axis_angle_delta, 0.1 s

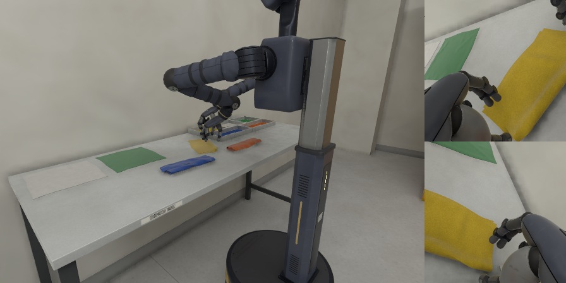R 535 -31 875, -4 4 -100, 64 77 0, 47, tips 15 16 125, 23 78 126, 7 78 126, -10 40 66, -21 39 60. L 380 91 867, 3 -4 -100, -80 -60 0, 48, tips 15 -16 124, 24 -79 125, 7 -79 125, -10 -40 66, -21 -39 60. Base. Camera -443 955 1211, 66 -69 -29, -72 -69 0

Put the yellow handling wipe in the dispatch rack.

right position: -1.0 0.2 0.0; rotation: 0.20 0.17 -0.96 6.7; gripper: 5.8; thumb: 0.0 -0.6 0.0; index: 0.0 0.5 0.0; middle: 0.0 0.5 0.0; ring: 0.0 0.0 0.0; little: 0.0 0.0 0.0
left position: 1.9 1.3 0.2; rotation: -0.26 -0.10 -0.96 7.3; gripper: 5.8; thumb: 0.0 0.6 0.0; index: 0.0 -0.5 0.0; middle: 0.0 -0.5 0.0; ring: 0.0 0.0 0.0; little: 0.0 0.0 0.0
